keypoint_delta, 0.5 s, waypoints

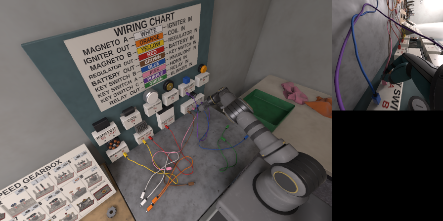R 148 724 741, -40 77 50, -78 0 -62, 0, tips 13 32 104, 14 45 105, 5 37 61. Base. Camera 800, -6 69 72, 100 8 0

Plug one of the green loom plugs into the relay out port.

R498504510503500502496500496t504531484i506473483m500500494
